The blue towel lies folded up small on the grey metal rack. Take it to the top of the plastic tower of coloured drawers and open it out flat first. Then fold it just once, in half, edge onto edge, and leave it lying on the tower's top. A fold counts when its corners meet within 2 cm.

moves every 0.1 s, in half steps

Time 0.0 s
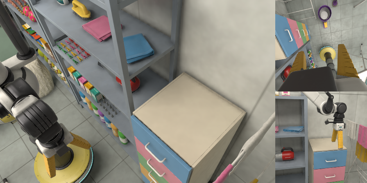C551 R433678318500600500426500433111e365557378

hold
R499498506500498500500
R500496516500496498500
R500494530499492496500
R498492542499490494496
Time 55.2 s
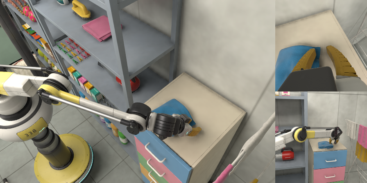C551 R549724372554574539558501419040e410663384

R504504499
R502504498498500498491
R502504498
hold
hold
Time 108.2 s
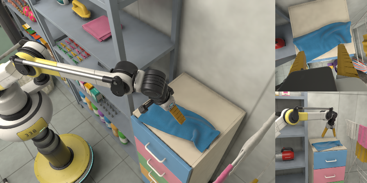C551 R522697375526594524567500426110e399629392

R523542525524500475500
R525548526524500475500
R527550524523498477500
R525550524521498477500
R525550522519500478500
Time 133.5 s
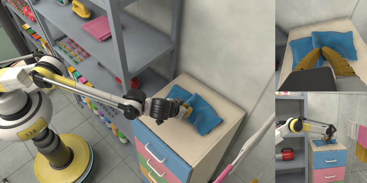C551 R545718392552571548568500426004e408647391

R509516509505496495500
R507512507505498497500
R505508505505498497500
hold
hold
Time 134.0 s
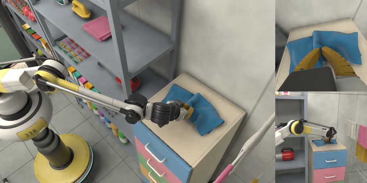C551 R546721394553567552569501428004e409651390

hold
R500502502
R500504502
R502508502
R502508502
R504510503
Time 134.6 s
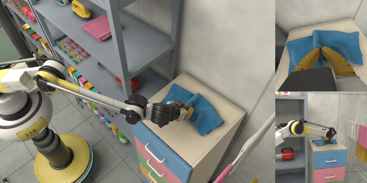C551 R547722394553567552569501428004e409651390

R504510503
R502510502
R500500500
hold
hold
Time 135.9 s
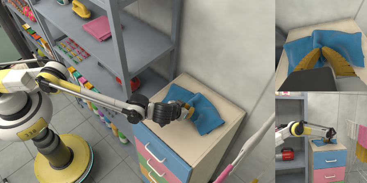C551 R548723396553567552569501428004e410653391

R514502516
R516502516
R516502516
R516502516
R516502516498500498500
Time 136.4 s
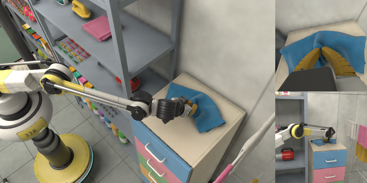C551 R552723400553567552569500428004e412658392

R516502516
R516502514
R513502510
R507502505
hold
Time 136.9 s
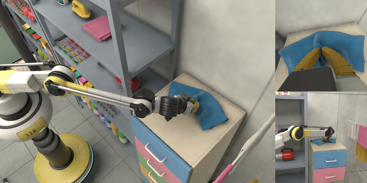C551 R555723402554567551569499428004e413662394

hold
R502502500500500500513
hold
hold
hold
hold
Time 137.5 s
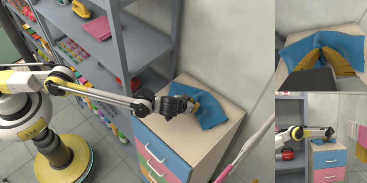C551 R555723402553567551569499428015e413663394

R500502500
R500502500500502500515
hold
R500502500500500500518
hold
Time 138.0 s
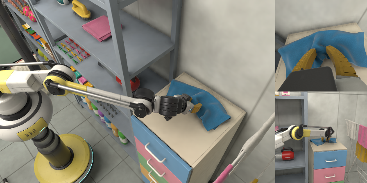C551 R555723403554567551569500428046e413662394

hold
hold
hold
hold
R500492498
R499482496
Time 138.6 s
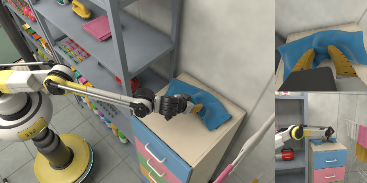C551 R555722403554567551569500428049e413661394

R495476493500502500500
R491472489500506500496
R495476479500514500497
R498484471500524500496
R505490462502528500506
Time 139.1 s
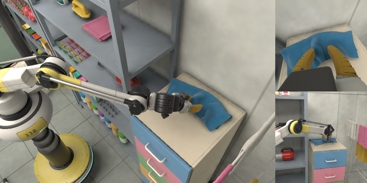C551 R554717398560567544559500420047e410651394

R510490459500526500500
R511494461500522500500
R510498469500516500500
R506500483500510500500
hold
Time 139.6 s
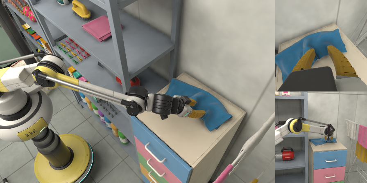C551 R556715390565567535547501412046e409648393

R500500500
hold
hold
hold
R497500504500496500507
R493502509500492500504
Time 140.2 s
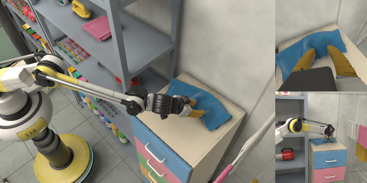C551 R555715390565567536548500412046e409647393

R488504513500488500500
R488506516500486500490
R490508517500484498496
R490512517500484500500
R494512513500486500500
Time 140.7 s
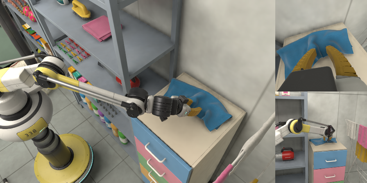C551 R553718394560567544559500419036e409649393

R496514512500488500500
R498516512500490500500
R500518512500494500496
R501516508500496500500
R501514504
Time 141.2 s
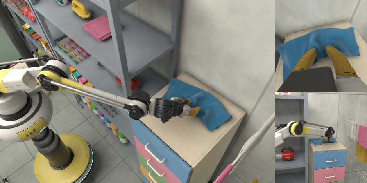C551 R552722397558567547564499423035e411653393

R502508502
hold
hold
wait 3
R502502500
R502504500500500500494
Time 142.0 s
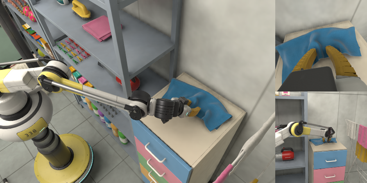C551 R553722397557567548564499423035e411655393

R502504502
R500504502
R500504502500500500490
R502502500500500500490
R502500500500500500490
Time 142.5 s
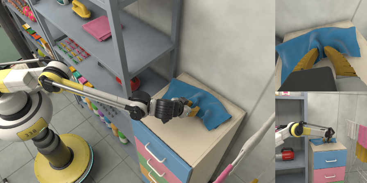C551 R553723398557567548564499423023e411655393

hold
R500500500500500500497
hold
R500502500500500500493
R500502500500500500493
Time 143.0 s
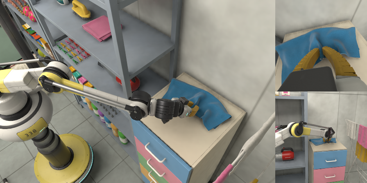C551 R553723398557567548564499423006e411655393

R500500500
hold
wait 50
R500496500
R498490500
R498484500
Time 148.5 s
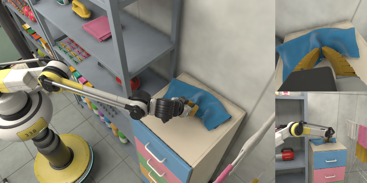C551 R553722397557567548564499423006e411655393

R496480497
R497478495
R495478493
R493480491500502500500
R491480491
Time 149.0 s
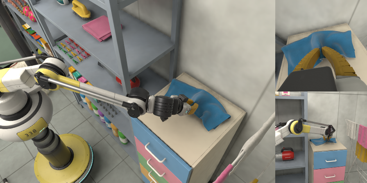C551 R551716396558567547564499423006e409650393

R489482490500504502500
R487484488
R487488490502504500500
R489492492
hold
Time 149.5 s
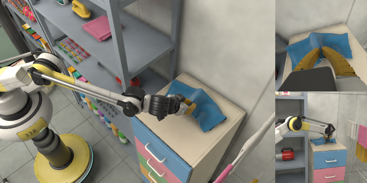C551 R549713394559567546561500421006e407644392

hold
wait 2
R500498500
R502500500
R506506503
R509510505500498500500
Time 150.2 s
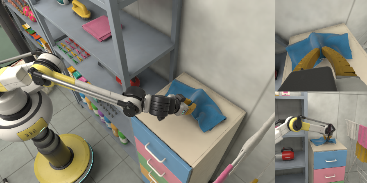C551 R549713394559567546562500421006e407645392

R511514508
R511516510498498500500
R513518512498498500500
R513518512500498500500
R511520510500498500500
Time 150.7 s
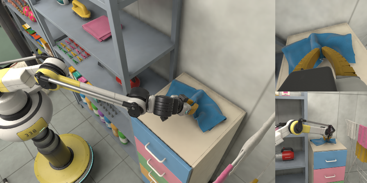C551 R552718396557567547563500422006e410651393

R509520509500498500500
R509520511
R509518509
R507516505
R506510501
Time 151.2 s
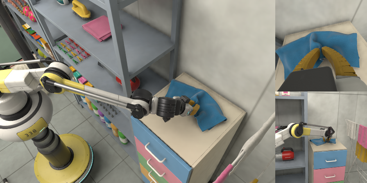C551 R554723399557567547564500423006e412657393

hold
hold
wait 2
R500500500
R500496500500500500520
hold
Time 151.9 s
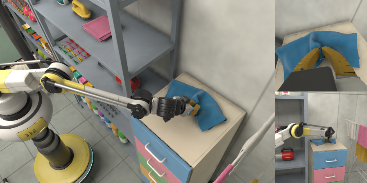C551 R555722399557567547564500423006e412657393

hold
hold
hold
hold
hold
R498496498
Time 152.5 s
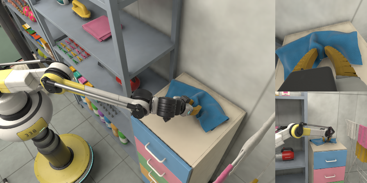C551 R555722399557567547564500423026e412657393

R495494495
R493492493
R495492495
R496496497
hold
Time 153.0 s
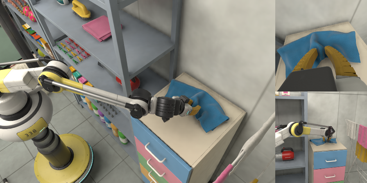C551 R553721397557567547564500423027e411655393

hold
hold
R500502498
R500504498
R501504496
R500504498500500500490
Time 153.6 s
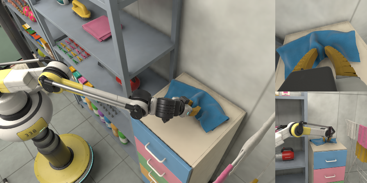C551 R553721397557567547564500423027e411655393

R500504498500500500490
R500502500500500500490
hold
R500500500500500500490
R500500500500500500491
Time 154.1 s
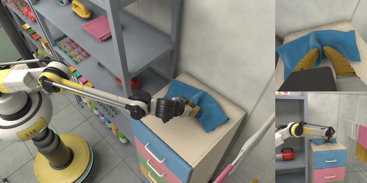C551 R553722397557567547564500423011e411655393

R500500500500500500492
hold
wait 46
R498496500
R498490498
R498484498
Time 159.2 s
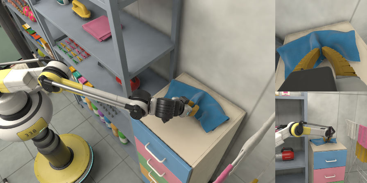C551 R553721397557567547564500423007e411654393

R496480497
R494478499
R494476497
R496482497
R498486498
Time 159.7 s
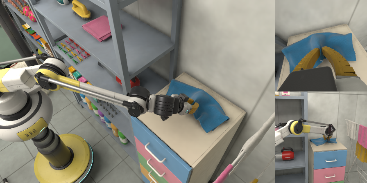C551 R552715396557567547564500423007e410650393

hold
hold
hold
hold
hold
R497494495
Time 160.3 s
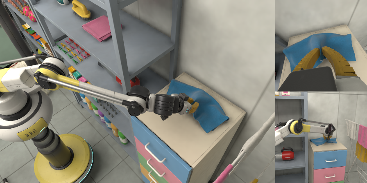C551 R552714396557567547564500423007e409650393

R493490489500502502500
R486484484497504504500
R480482481497504504500
R477486479497504504500
R477494477497506506500
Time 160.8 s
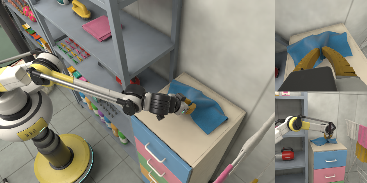C551 R547711391557570544561500421007e407643392

R479498477497506506500
R477498475495506505500
R475498472495504505500
R475498474497504506500
R479500479497504504500
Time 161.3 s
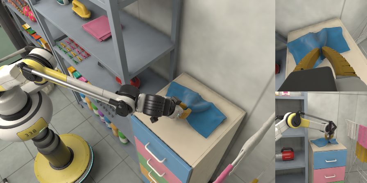C551 R541710384555573539557501418007e403636391

R484500484498504502500
hold
R498500498
R500500500500500502500
R500500500
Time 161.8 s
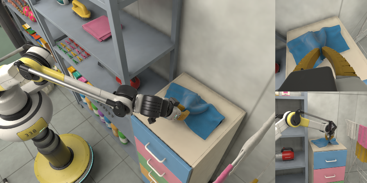C551 R539710383555574538556501417007e401634390

hold
hold
hold
R495502495498500502500
R489504488495500505500
R481504479492502511500
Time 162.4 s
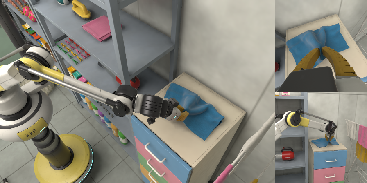C551 R538711381553577536556500417007e401634390

R475506474490502513500
R473506474490502515500
R473506474490502515500
R475506474490502515500
R473506472490502515500
